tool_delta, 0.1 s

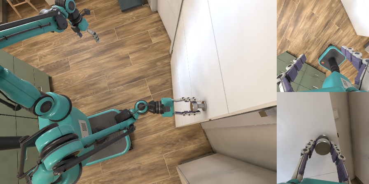R 197 692 121, 100 0 1, 1 48 -88, 46. L -389 734 568, 0 100 0, 92 0 -39, 116. Camera 1713, -11 96 28, 99 11 0

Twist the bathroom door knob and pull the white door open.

R500499468496503488490 L500500500500500500500
